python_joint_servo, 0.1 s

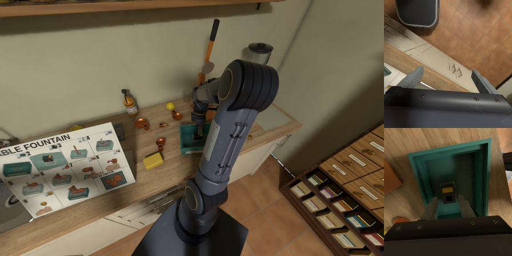R joints 26 2 -21 110 -17 55 -76, 270 -482 91, -1 -1 -100, -62 78 0, 46. L joints 16 6 0 89 -20 80 -14, 392 398 213, 0 0 -100, 0 100 0, 110. Torso joints 537. Base. Head -54 48. Camera 18 -64 639, 39 -54 -74, -81 -59 0
right.servo_j([0.447, 0.034, -0.360, 1.912, -0.291, 0.963, -1.334])
right.gripper.move(0.046)
left.servo_j([0.283, 0.100, 0.001, 1.553, -0.341, 1.399, -0.238])
left.gripper.move(0.110)
torso.move(0.537)
base.move(0.000, 0.000, 0.000)
head.move(-0.942, 0.837)

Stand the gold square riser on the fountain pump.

right.servo_j([0.448, 0.005, -0.366, 1.864, -0.303, 1.045, -1.230])
base.move(0.000, 0.000, 0.001)
